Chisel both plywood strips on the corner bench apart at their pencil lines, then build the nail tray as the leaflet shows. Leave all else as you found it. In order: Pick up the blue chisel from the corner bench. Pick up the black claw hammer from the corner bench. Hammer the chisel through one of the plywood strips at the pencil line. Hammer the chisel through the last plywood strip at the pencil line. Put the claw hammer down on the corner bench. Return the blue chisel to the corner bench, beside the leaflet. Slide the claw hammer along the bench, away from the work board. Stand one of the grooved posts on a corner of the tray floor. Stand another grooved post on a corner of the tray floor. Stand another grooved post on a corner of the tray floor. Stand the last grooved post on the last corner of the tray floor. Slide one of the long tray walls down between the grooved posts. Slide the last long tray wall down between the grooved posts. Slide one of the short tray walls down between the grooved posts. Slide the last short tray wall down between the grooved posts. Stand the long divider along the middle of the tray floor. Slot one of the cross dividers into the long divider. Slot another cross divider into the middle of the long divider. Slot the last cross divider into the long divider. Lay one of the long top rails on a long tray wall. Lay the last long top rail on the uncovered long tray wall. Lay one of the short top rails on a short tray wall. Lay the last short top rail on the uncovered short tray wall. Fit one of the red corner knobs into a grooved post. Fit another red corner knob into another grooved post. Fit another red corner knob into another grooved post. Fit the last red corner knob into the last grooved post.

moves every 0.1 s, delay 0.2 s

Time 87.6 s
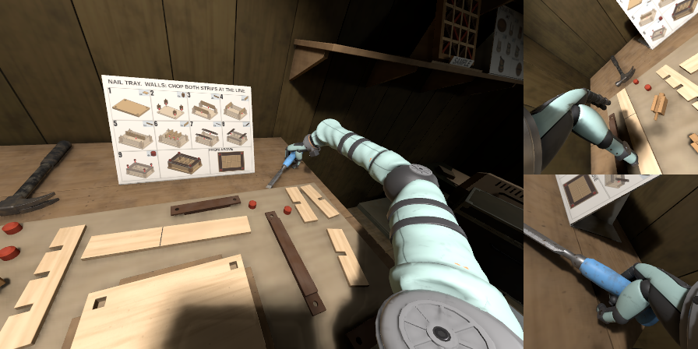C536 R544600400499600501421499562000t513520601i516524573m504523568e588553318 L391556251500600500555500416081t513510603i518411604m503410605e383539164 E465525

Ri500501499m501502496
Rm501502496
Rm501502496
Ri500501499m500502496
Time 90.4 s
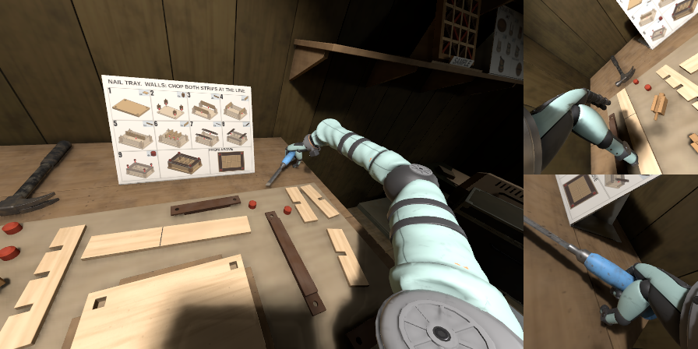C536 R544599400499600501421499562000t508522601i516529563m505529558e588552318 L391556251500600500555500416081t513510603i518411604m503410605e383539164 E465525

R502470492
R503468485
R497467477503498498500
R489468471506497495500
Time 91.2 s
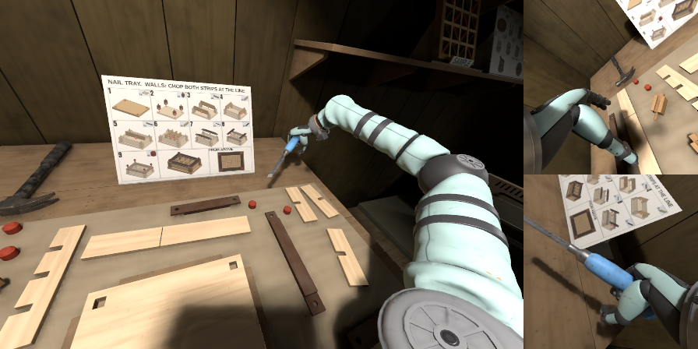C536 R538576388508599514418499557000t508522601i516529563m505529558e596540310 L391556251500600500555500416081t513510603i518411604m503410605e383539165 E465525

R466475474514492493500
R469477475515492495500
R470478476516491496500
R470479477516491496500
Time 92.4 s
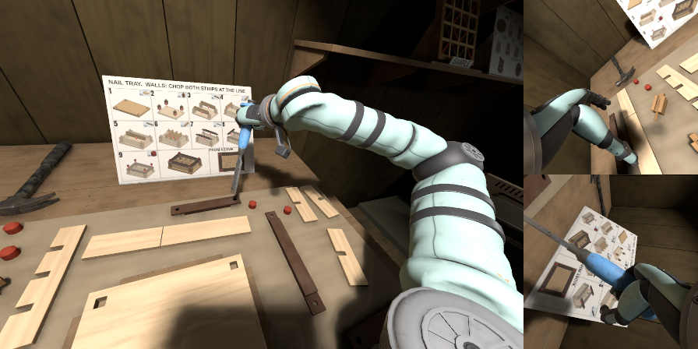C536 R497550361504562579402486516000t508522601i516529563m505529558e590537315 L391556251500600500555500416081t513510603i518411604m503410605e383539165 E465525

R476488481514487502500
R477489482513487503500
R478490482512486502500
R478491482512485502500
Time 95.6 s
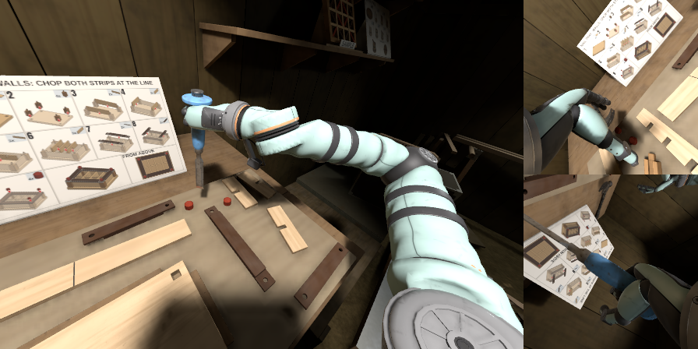C536 R471539344459519589409485461000t508522601i516529563m505529558e582544320 L391556251500600500555500416081t513510603i518411604m503410605e383539165 E465525

B500504478
R501499499
Re501498500
hold
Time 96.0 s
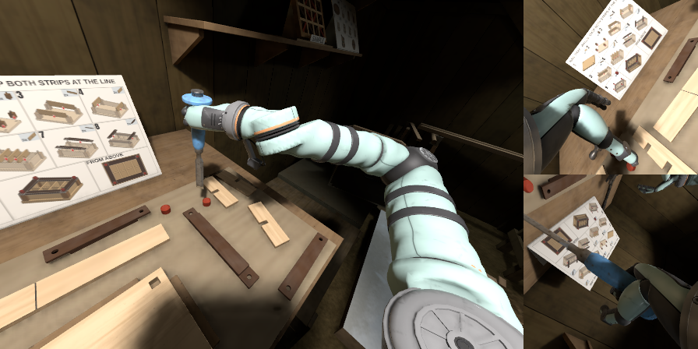C536 R471539344459519589409485461000t508522601i516529563m505529558e582544320 L391556251500600500555500416081t513510603i518411604m503410605e383539165 E465525

hold
hold
E510500
E532500
E563500
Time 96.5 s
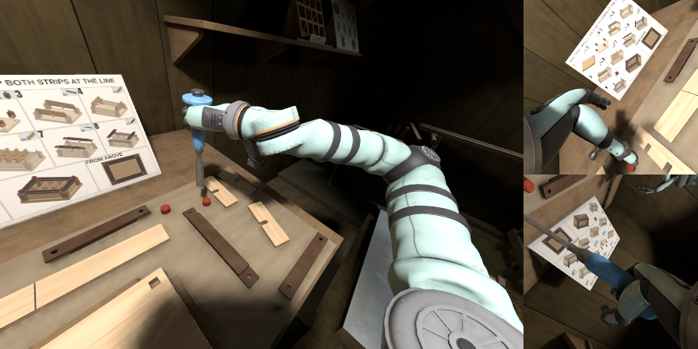C536 R471539344459519589409485462000t508522601i516529563m505529558e582543320 L391556251500600500555500416081t513510603i518411604m503410605e383539165 E466525

E595500
E622500
E641500
E649500
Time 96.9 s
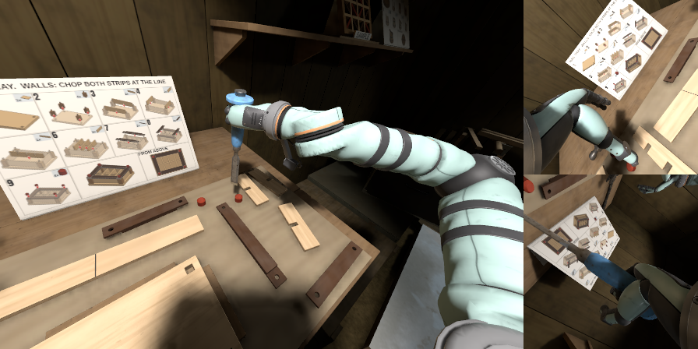C538 R506538347486519597402485489000t508522601i516529563m505529558e606543293 L403555280500600500529500404081t513510603i518411604m503410605e371538200 E482525

E645500
E631500
E607500
E575500
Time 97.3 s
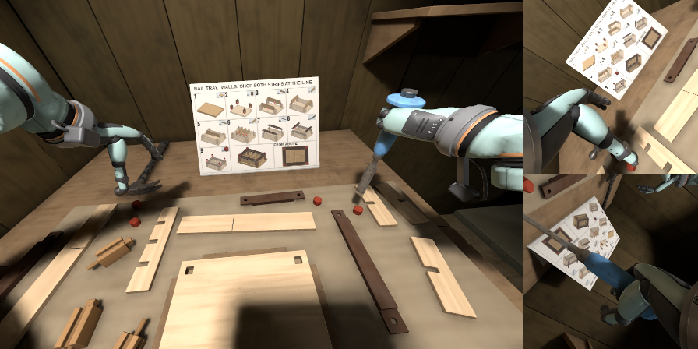C538 R576538321545519587413485548000t508522601i516529563m505529558e627543219 L454555326500600500469500405081t513510603i518411604m503410605e381538278 E518525

hold
hold
hold
hold
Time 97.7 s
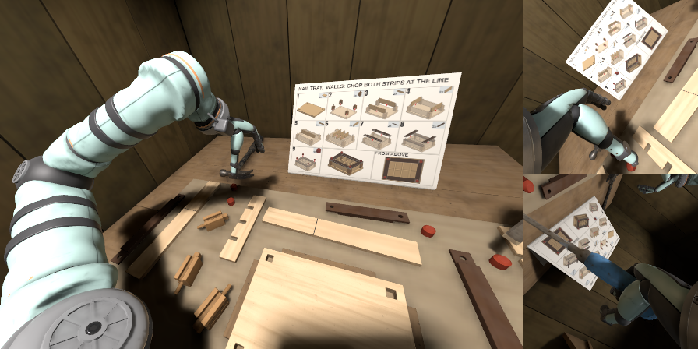C536 R603539292569519569432485572000t508522601i516529563m505529558e619544180 L488556335500600500441500419081t513510603i518411604m503410605e404539312 E537525

hold
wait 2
L498501502500497500500t500496501i500504501m500504500
L497503506500494500500t500490501i500510501m500510500
L496506512500489500500t500489501i500512501m500512500
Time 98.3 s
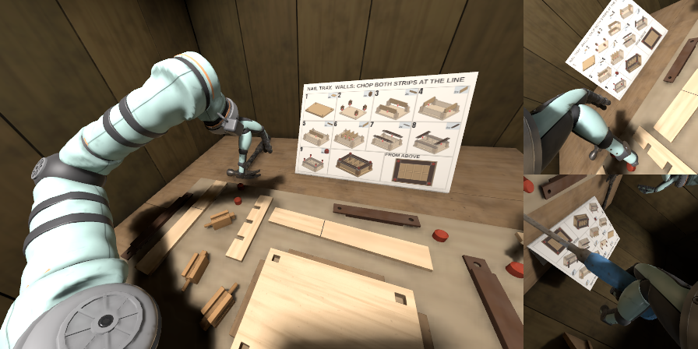C536 R603539291570519569433485573000t508522601i516529563m505529558e618544179 L489556336500600500441500419081t513510604i518412605m503411605e405539313 E537525

L494508518500485500500t500487500i500512500m500512500
L493511521500482500500t500489500i500511500m500512500
L493511521501481500500t500489500i500511500m500512500
L493511521501481500500t500497500i500507500
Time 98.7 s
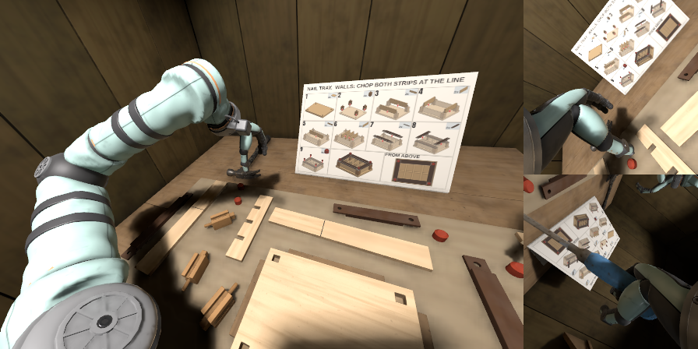C536 R603539291570519568433485573000t508522601i516529563m505529558e618544179 L487560342500600499456499410060t513497605i518425606m503424605e406540315 E537525

L493511522501481500500t500490500m500502500
L494511522501481501500t500499500i500502500m500502500
L493511522501481501500t500496500i500503500m500504500
L493511522501481500500t500497500i500504500m500502500
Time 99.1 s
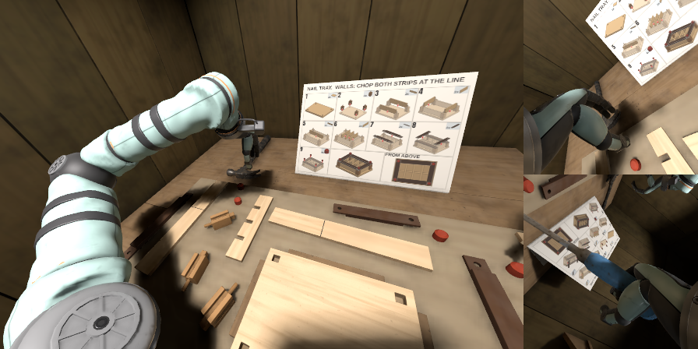C536 R603539291570519568433485573000t508522601i516529563m505529558e618544179 L484565352500600499484499401042t513488605i518434606m503433605e410542317 E537525

L493511521501481500500t501484497i500511498m500505499
L494511521501480500500t500498500i500502500m500501500
L493511522500480500500i500498500
L493511522500481500500
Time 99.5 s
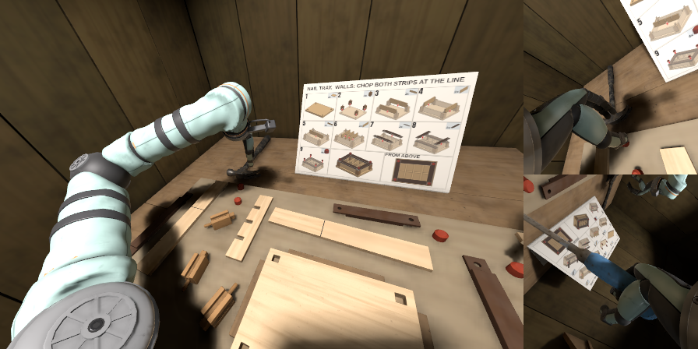C536 R603539291570519568433485573000t508522601i516529563m505529558e618543179 L481571362500600500513500401028t513480604i518441605m504437605e414545321 E537525

L494511521501481500500
L494510521501481500500
L494510522501481500500
L493511522501481501500
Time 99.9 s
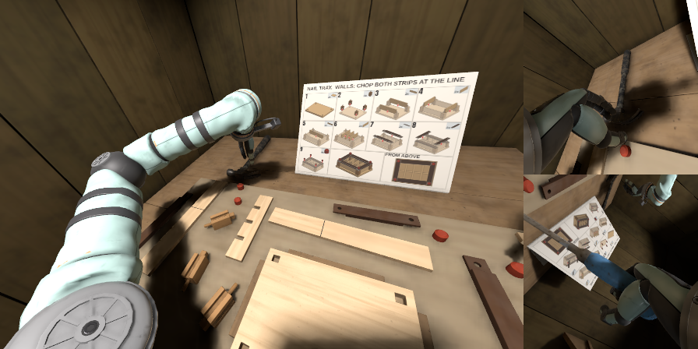C536 R603539291570519568433485573000t508522601i516529563m505529558e618543178 L479576372500600499542499409035t513484605i518437605m504437605e421547324 E537525

L493511521501481501500
L494511521501481500500
L494511521501481500500
L494511522501481500500
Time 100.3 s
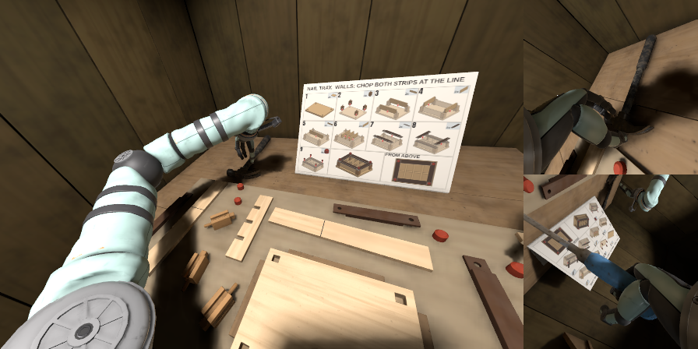C536 R603539291570519568433485573000t508522601i516529563m505529558e618543178 L476582382500600499566500425035t513484605i518437605m504437605e429549327 E537525

L494510522501482500500
L494510521501482500500
L494510519501483500500
L495507513501487500500
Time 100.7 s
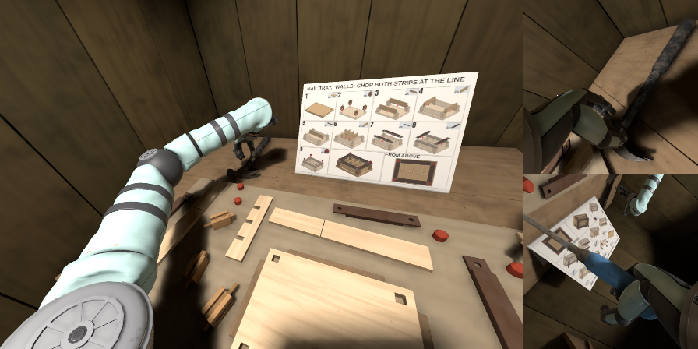C536 R603539291570519568433485573000t508522601i516529563m505529558e618543178 L473588394500600499586500450035t513484605i518437605m504437605e440552330 E537525

L497503507501492500500
L499501502
L499499499
hold
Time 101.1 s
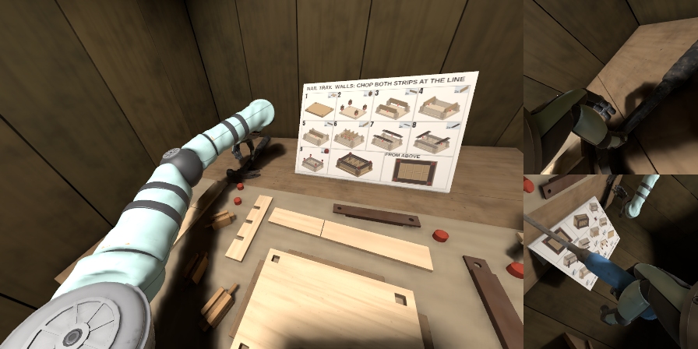C536 R603539291570519568433485573000t508522601i516529563m505529558e618543178 L472591399500600500593500462035t513484605i518437605m504437605e447553330 E537525

hold
hold
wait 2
L500497497
L500496496
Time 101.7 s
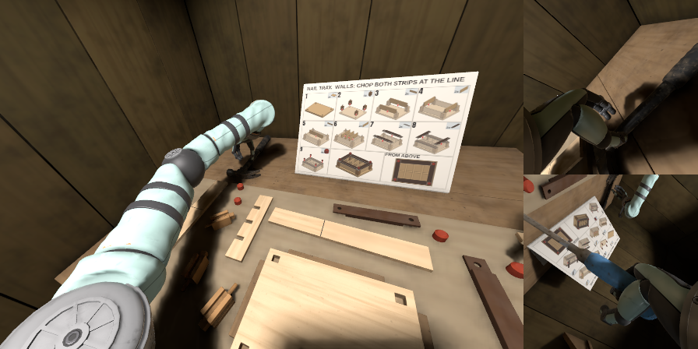C536 R603539291570519568433485573000t508522601i516529563m505529558e618543178 L472591399500600500592500462035t513484605i518437605m504437605e447553330 E537525

hold
hold
L499499498
L499504498500499500500
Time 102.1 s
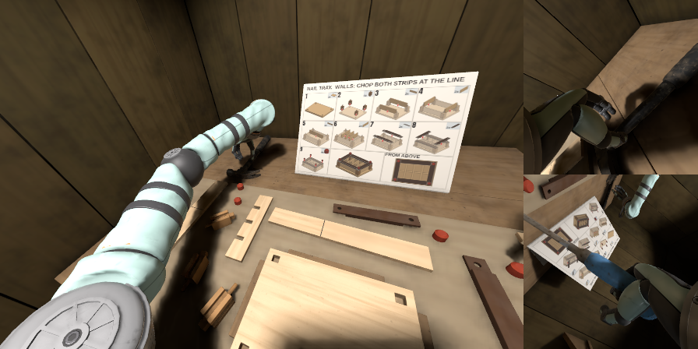C536 R603539291570519569433485573000t508522601i516529563m505529558e618543178 L472590398500600500592500462035t513484605i518437605m504437605e447553330 E537525

L499510499
L499512499500499500500
L499512499
L499510498
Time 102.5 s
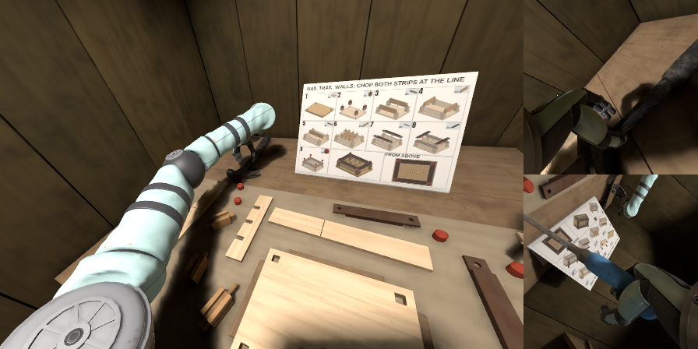C536 R603539291570519568433485573000t508522601i516529563m505529558e618543178 L472594398500600500593500463035t513484605i518437605m504437605e447555330 E537525

L499509498
hold
L500500498
hold
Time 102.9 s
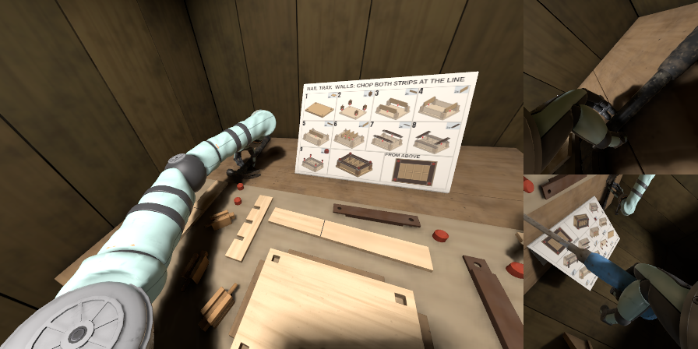C536 R603539291570519569433485573000t508522601i516529563m505529558e618543178 L472599398500600500593500463035t513484605i518437605m504437605e447557330 E537525

hold
Lt500497500i500503500m500503500
Lt500495500i500505500m500505500
Lt500495500i500505500m500505500
Lt500495500i500505500m500505500
Lt500495500i500505500m500505500
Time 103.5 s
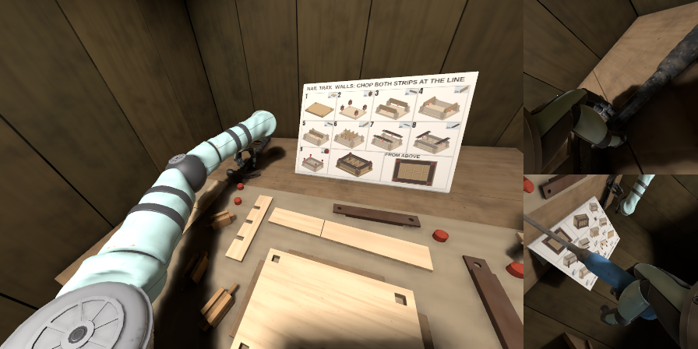C536 R603539291570519568433485573000t508522601i516529563m505529558e618543178 L472599398500600500593500463029t513481605i518440605m504440605e447557330 E537525

Lt500495500i500505500m500505500
Lt500496500i500505500m500505500
Lt500495500i500503500m500501500
Lt500494498i500504499m500502499
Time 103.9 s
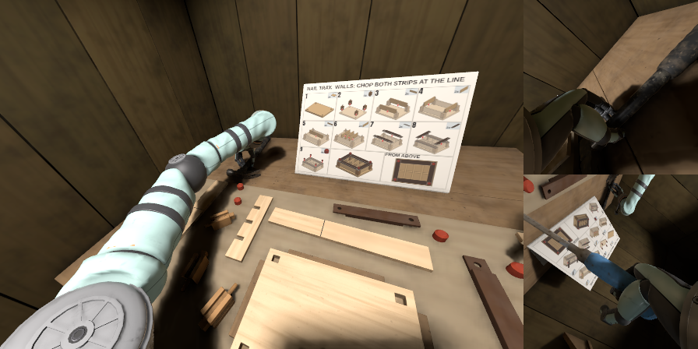C536 R603539291570519568433485573000t508522601i516529563m505529558e618543178 L472599399500600500593500463018t513476605i518446606m504446606e447557330 E537525

Lt501483494i499510496m500506497
Lt503474489i499517493m500510496
Lt503473487i499518492m500510495
Lt503473488i500519493m501511496
hold
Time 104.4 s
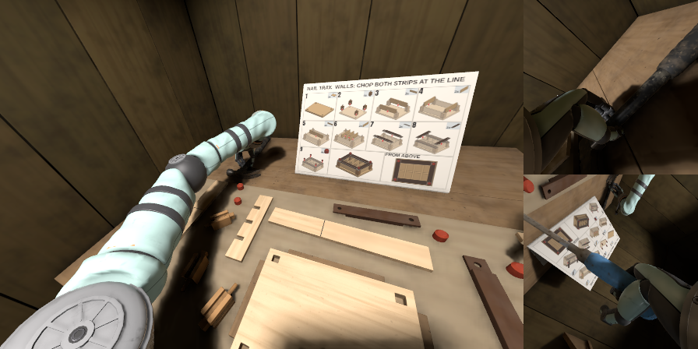C536 R603539291570519568433485573000t508522601i516529563m505529558e618543178 L472599398500600500593500463014t513473604i517447605m503446605e447557330 E537525

hold
Lm500510496
hold
hold
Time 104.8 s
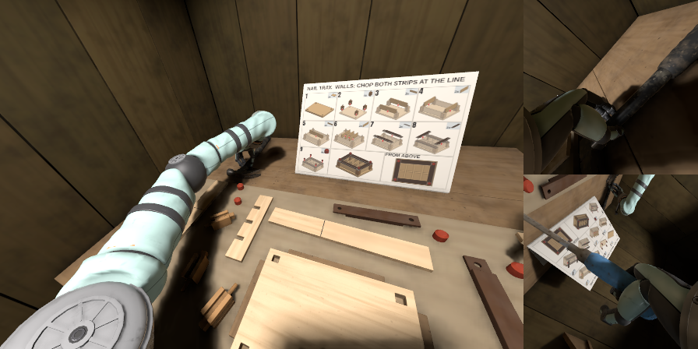C536 R603539291570519568433485573000t508522601i516529563m505529558e618543178 L472599398500600500593500463014t514474604i520448605m504447605e447557330 E537525

hold
hold
L500496498
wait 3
L499495498500502499500
L498495498500505500500
L496494499500509500500t503472487
L494493501500512500500
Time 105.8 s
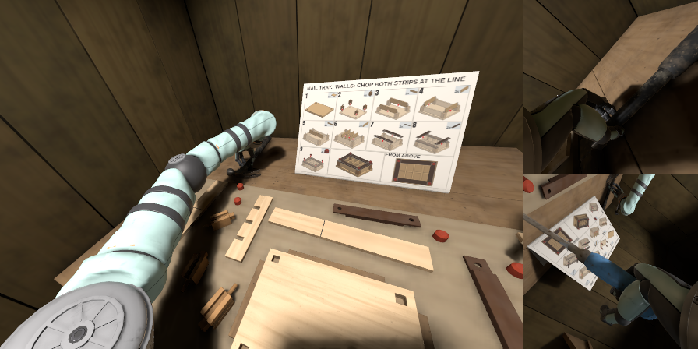C536 R603539291570519569433485573000t508522601i516529563m505529558e618543178 L472599398500600500592500460014t514474604i520448605m504447605e446557330 E537525

L493493501500514500500
L494493501501514500500
L494494501501515500500
L493493501500515500500
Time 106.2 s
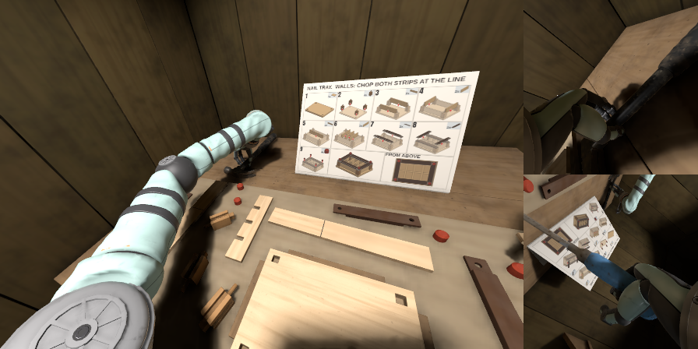C536 R603539291570519569433485573000t508522601i516529563m505529558e618543178 L469598400500600500582500443014t514474604i520448605m504447605e439557329 E537525

L493494501500515500500
L494495501500515499500
L494495501500515499500
L494495502500515500500
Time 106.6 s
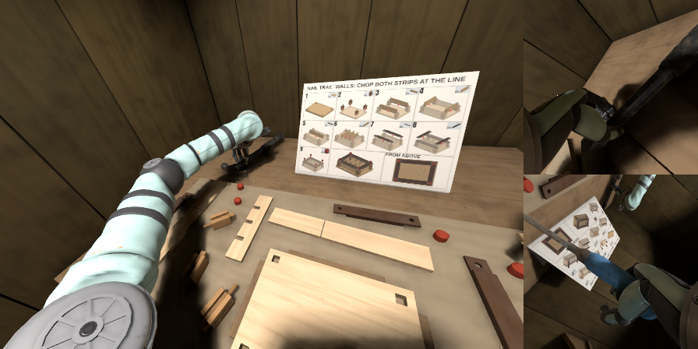C536 R603539291570519569433485573000t508522601i516529563m505529558e618543178 L467597401500600500568500427014t514474604i520448605m504447605e431557327 E537525

L494496502501514500500t504472487i496518491
L494496501501514500500
L493495501500515500500
L494495501500515500500i501518493
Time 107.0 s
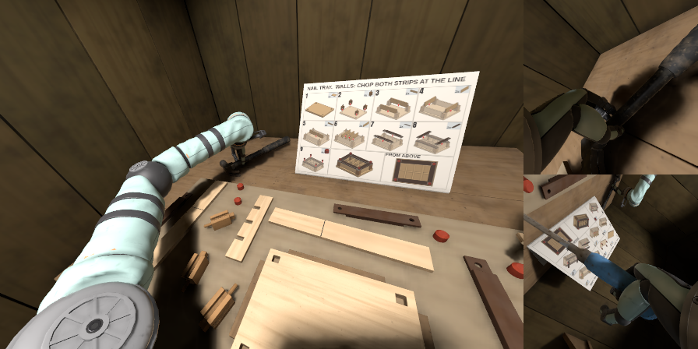C536 R603539291570519569433485573000t508522601i516529563m505529558e618543178 L464597403500600500548500412014t513473604i516447605m504447605e425556325 E537525

L494495501500515500500
L494495501500515499500t500473488
L493495502501515499500
L494496502501515500500t497474488i501520492
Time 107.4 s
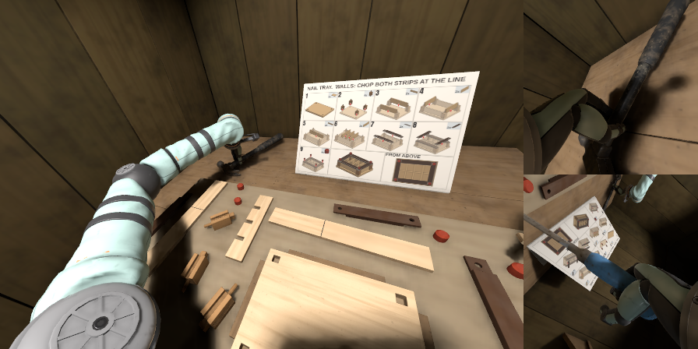C536 R603539291570519569433485573000t508522601i516529563m505529558e618543178 L462597404500600500529500404013t518473604i515446605m504449605e419555323 E537525

L494496501500515500500
L494497501500514500500
L494497501501514500500
L495498500501513500500
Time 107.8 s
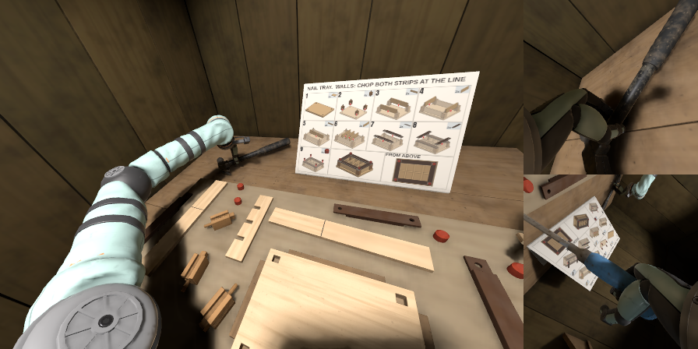C536 R603539291570519569433485573000t508522601i516529563m505529558e619543178 L459597406500600500506500400013t515473604i515446605m504448605e415555321 E537525

L496498500500510500500
L497497500500506500500
Lt499475489
hold
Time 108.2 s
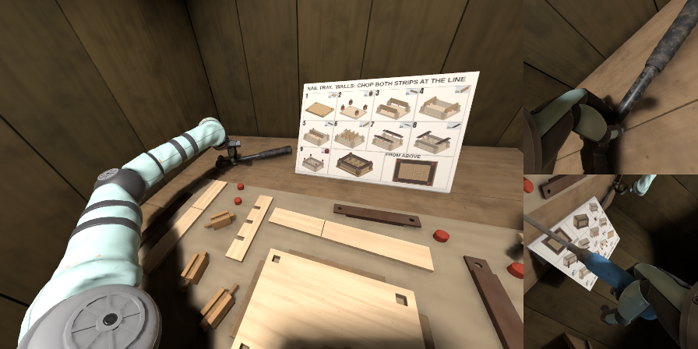C536 R603539291570519569433485573000t508522601i516529563m505529558e619543178 L457598407500600500488500401013t515472604i515446605m504448605e414556321 E537525

hold
L498495498500502500500
L496494499500504500500t499474488
L492493500501507500500
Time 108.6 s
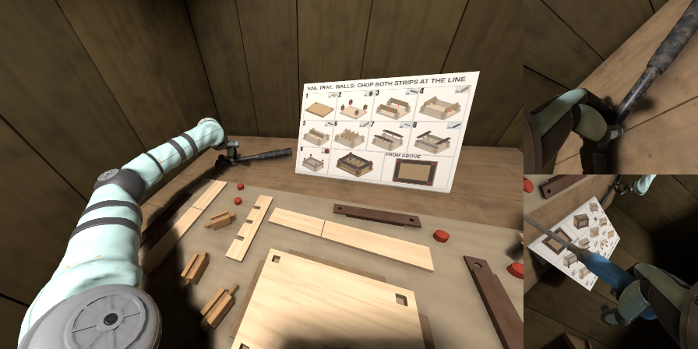C536 R603539291570519568433485573000t508522601i516529563m505529558e618543178 L457598407500600500487500401013t514473604i515447605m504448605e413556321 E537525

L488493501501510500500
L487494502500511499500
L488497502500511500500
L491498501500508500500
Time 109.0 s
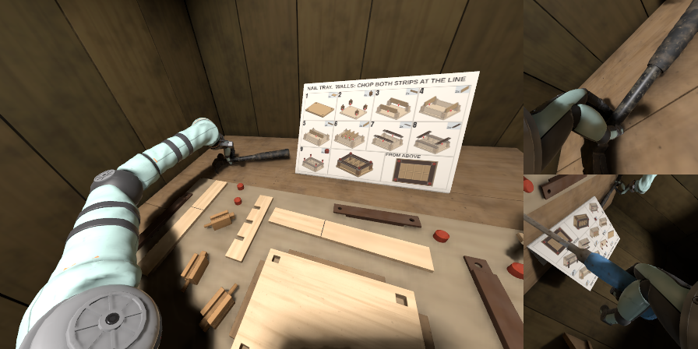C536 R603539291570519569433485573000t508522601i516529563m505529558e619543178 L453598408500600501476500403013t513473604i515447605m504447605e412556320 E537525

L495497499500505500500
L497496498
hold
hold
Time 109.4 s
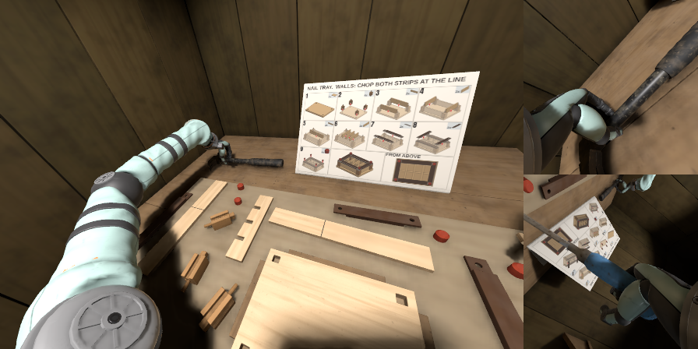C536 R603539291570519569433485573000t508522601i516529563m505529558e619543178 L450598410500600500465500406014t511473604i515447605m504447605e412557320 E537525

hold
L500498498t501486496i501510497m500506498
Lt500499500i500501500m500501500
Lt500501500i500499500m500499500
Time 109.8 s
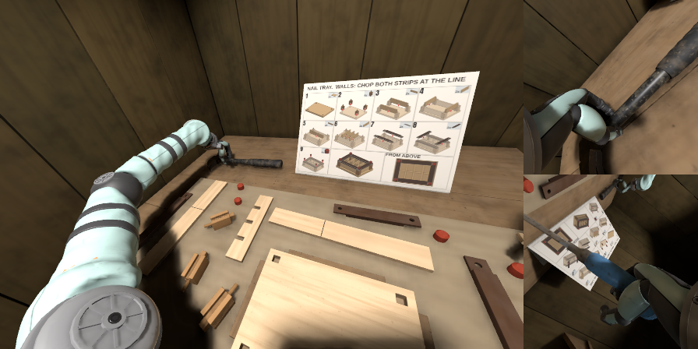C536 R603539291570519568433485573000t508522601i516529563m505529558e619543178 L449599410500600500465500406014t511473604i515447605m504447605e412557320 E537525

Lt500501500i499498500m500498500
Lt500501499i500498499m500498499
Lt500501499i500498499m500497499
Lt501508500i501491500m500492500
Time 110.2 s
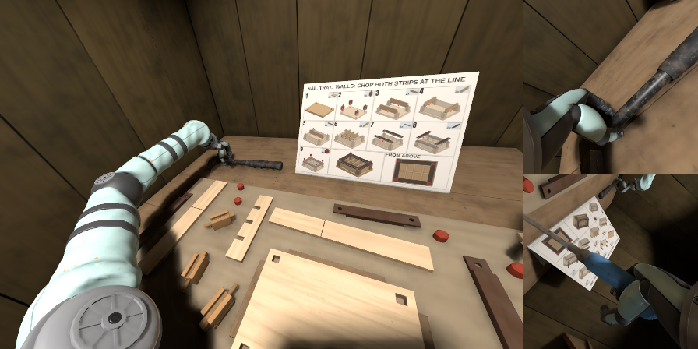C536 R603539291570519568433485573000t508522601i516529563m505529558e619543178 L449598410500600500465500406020t511476604i515444605m504444606e412557320 E537525

Lt502512500i502489500m500490500
Lt502508500i502493500m500494500
Lt501504500i502498500
hold
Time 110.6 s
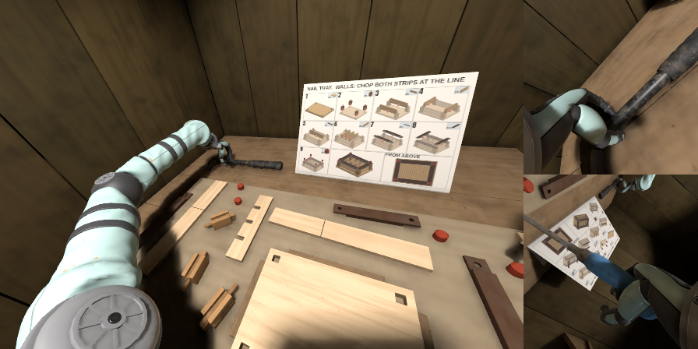C536 R603539291570519568433485573000t508522601i516529563m505529558e619544178 L449598410500600500465500406038t512486604i517435605m503435605e412557320 E537525

L500497498
Lt500499500
hold
L500494498
L500487498
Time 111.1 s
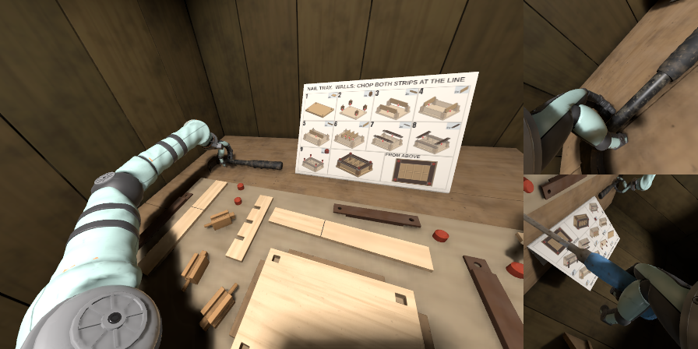C536 R603539291570519568433485573000t508522601i516529563m505529558e619543178 L449598410500600500465500406038t512485604i518435605m503435605e412557320 E537525

L500482498
L500481499
L500485499
L500492498
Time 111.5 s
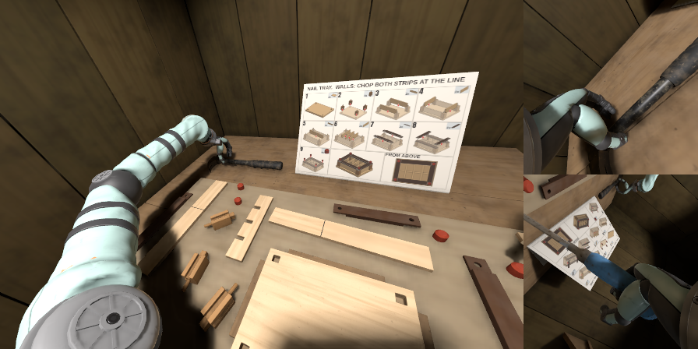C536 R603539291570519568433485573000t508522601i516529563m505529558e619544178 L449592410500600500465500406037t512485604i518435605m503435605e412555320 E537525

L500496498
hold
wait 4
L500499499
hold
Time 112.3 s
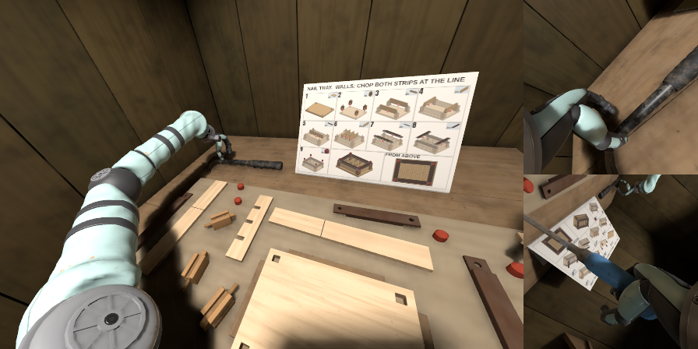C536 R603539291570519568433485573000t508522601i516529563m505529558e619544178 L449591410500600500465500406037t512485604i518435605m503435605e412554320 E537525

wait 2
Lt500501501i500499501m500501500
Lt500506501i499493501m500508497
Lt500515501i497485501m501521483
Lt501521499i496482499m501527466
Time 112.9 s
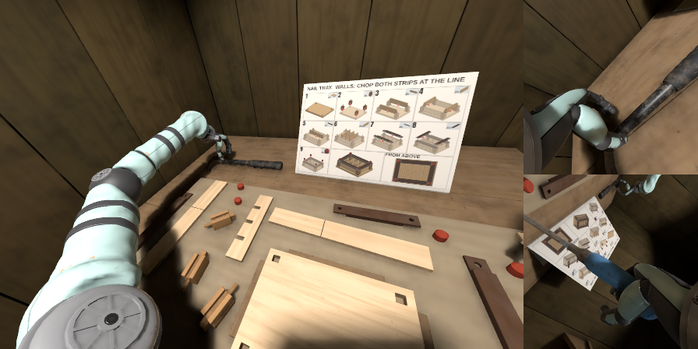C536 R603539291570519568433485573000t508522601i516529563m505529558e619543178 L449591410500600500465500406039t512487605i518433606m503437605e413555320 E537525

Lt500520498i496483498m501518466
Li498489498m501508477
Li499494498m501502490
Lm500501495
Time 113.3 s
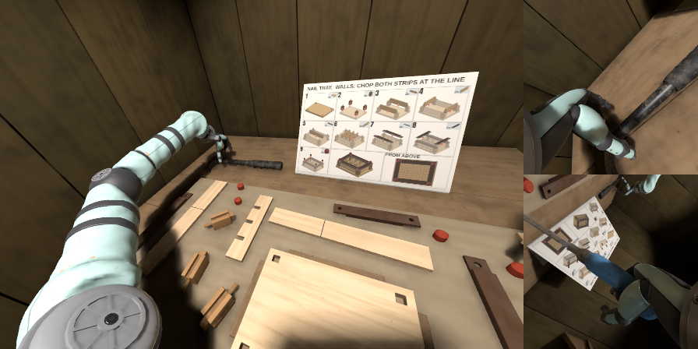C536 R603539291570519568433485573000t508522601i516529563m505529558e619543178 L449591410500600500465500406060t512510603i513412604m505463567e413555320 E537525

Lm500500496
L501498498t500498501i499502501
L505496496501500500500t500493501i499506498
L512495493503500499500t501490498i500512491
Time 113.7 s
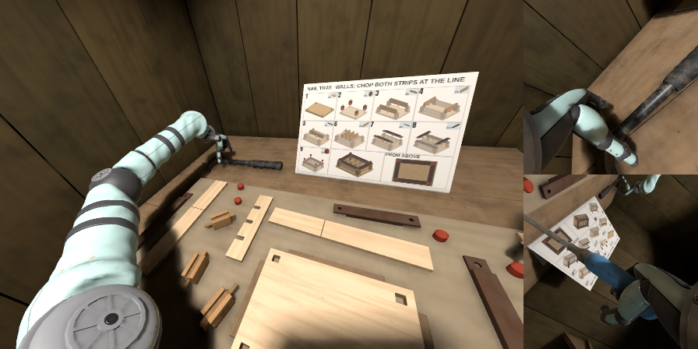C536 R603539291570519568433485573000t508522601i516529563m505529558e619543178 L450591410500600500465500406059t512510603i513414605m505464563e413555320 E537525

L523494489505500498500t500488494i500512489
L534494485507500498500i500505493
L542496482508500497500i500503494
L546498481508501496500t497501492
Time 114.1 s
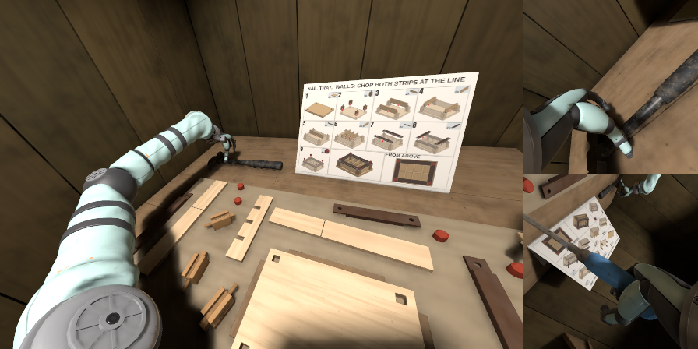C536 R603539291570519568433485573000t508522601i516529563m505529558e619543178 L462589405502600509466509407033t516491603i513428596m505463563e410553319 E537525

L547498481508501496500
L546498481509500496500i500500499
L544499482509500497500t500499493
L540501483508500497500t500499500i500502500m500500499
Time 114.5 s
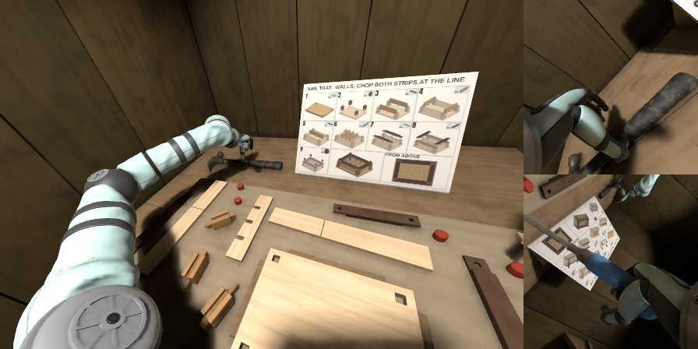C536 R603539291570519568433485573000t508522601i516529563m505529558e618544178 L482589398508597522466523409035t513494596i513430592m505463563e412555320 E537525

L530502487505500497500t500500499i500499500
L518502492503500498500t500500498i500499500
L508500495i500499500
L502499497501501500500
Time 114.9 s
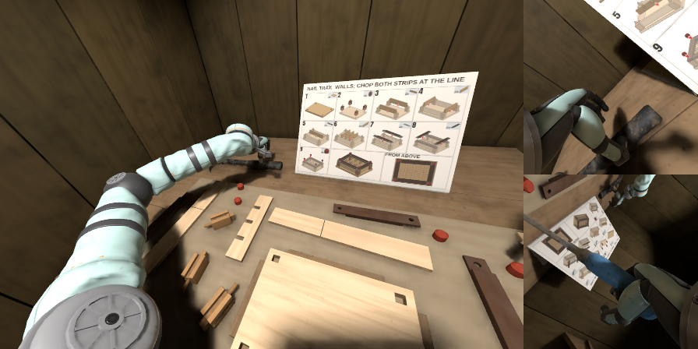C536 R603539291570519568433485573000t508522601i516529563m505529558e618543178 L493590394510595529467531411034t513493594i513430592m505463562e416560322 E537525

Lm500500501
hold
hold
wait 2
L499498499
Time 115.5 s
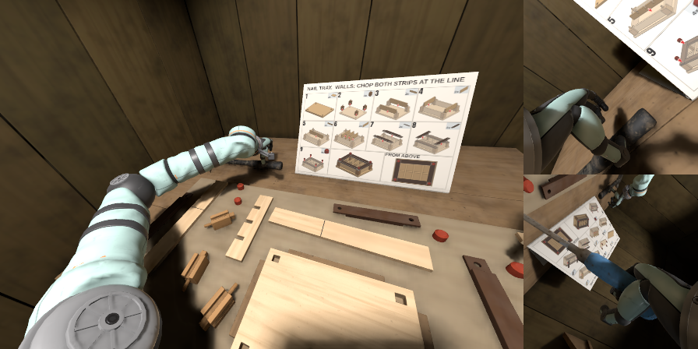C536 R603539291570519568433485573000t508522601i516529563m505529558e618543178 L494591394511595529466531411033t513492592i513429592m505463563e416560322 E537525

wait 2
L499499499i503504503m500505501
Li505506504m500501505
Lm499497508
Li502506503m499496509
Li501506502m499496509
Li500506502m500495508
